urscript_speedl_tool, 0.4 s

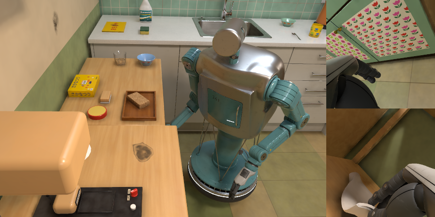R -100 1138 1139, -46 87 -15, -83 -49 -28, 3, tips 15 34 125, 25 52 126, 6 52 126. L 417 1071 813, 0 100 0, 68 0 73, 96, tips 15 12 123, 21 -106 124, 4 -106 125. Camera 1519, 2 58 82, 100 -3 0

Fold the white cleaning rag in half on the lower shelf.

speedl(in_tool([-0.005, -0.111, 0.032, 0.14, -0.06, 0.11]), a=5) # right
rq_move(255) # right
set_thumb([0.000, 0.000, 0.000]) # right
set_index([0.000, 0.000, 0.000]) # right
set_middle([0.000, 0.000, 0.000]) # right
speedl(in_tool([0.000, 0.000, 0.000, 0.00, 0.00, 0.00]), a=5) # left
rq_move(0) # left
set_thumb([0.000, 0.000, 0.000]) # left
set_index([0.000, 0.000, 0.000]) # left
set_middle([0.000, 0.000, 0.000]) # left
